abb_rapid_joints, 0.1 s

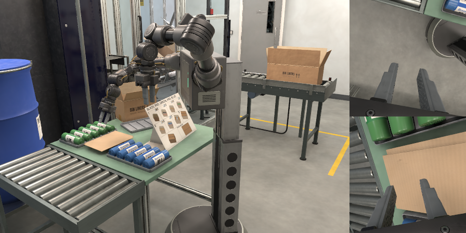R joints 85 46 -107 91 -43 -9 -1, 626 -294 152, 38 25 -89, -63 -63 -45, 37. L joints 155 53 -127 132 -81 39 -65, 361 366 462, 0 0 -100, -70 -71 0, 30. Torso joints 816. Base. Camera 442 1654 826, -14 -94 -32, -99 15 -2
T_ROB_R: MoveAbsJ [85.4,45.7,-107.2,91.1,-42.7,-8.5,-1.3], vmax, fine, tool0;
T_ROB_R: g_MoveTo 37.0;
T_ROB_L: MoveAbsJ [155.3,52.8,-127.0,131.7,-81.1,38.9,-65.2], vmax, fine, tool0;
T_ROB_L: g_MoveTo 30.2;
Set_torso [816.2];
Set_base [0.0,0.0,0.0];

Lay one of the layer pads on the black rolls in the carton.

T_ROB_R: MoveAbsJ [85.3,37.9,-111.2,87.8,-48.9,-11.7,4.3], vmax, fine, tool0;
T_ROB_L: MoveAbsJ [155.3,53.0,-127.1,131.6,-81.1,38.8,-65.4], vmax, fine, tool0;
Set_base [-0.1,0.0,0.0];
